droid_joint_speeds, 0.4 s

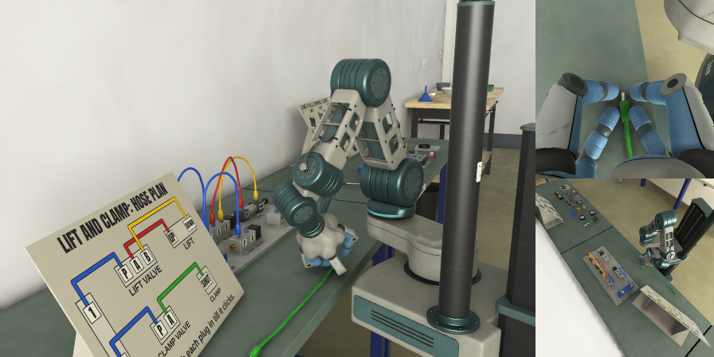R joints 12 -107 21 129 28 72 -80, 287 85 28, 20 -68 -70, -82 28 -50, 26, tips 0 -24 156, 23 0 155, 0 21 155, -23 0 155. Torso joints 545. Base. Camera -464 916 521, 74 -62 -26, -65 -76 -3

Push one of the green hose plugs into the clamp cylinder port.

[0.01, 0.01, 0.04, 0.00, -0.03, -0.03, 0.02, 0.83, 0.000, 0.010, 0.000, -0.011, 0.000, -0.001, 0.000, -0.009, -0.002, 0.010, 0.000, -0.002, 0.000, 0.000, 0.000, 0.000]
